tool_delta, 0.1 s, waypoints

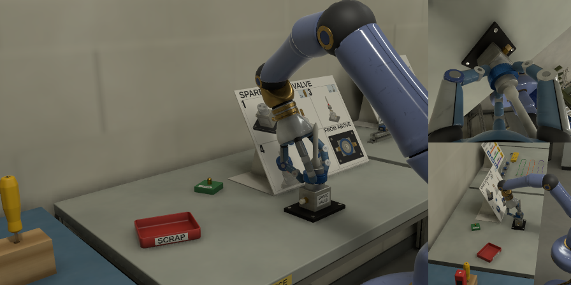R 216 355 1024, 34 90 -25, 74 -43 -51, 49, tips 0 -27 145, 31 16 146, -32 16 146. Camera 443, -1 25 97, 100 4 0

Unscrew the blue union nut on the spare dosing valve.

R494500501500526447486t500510496i479490492m523490492
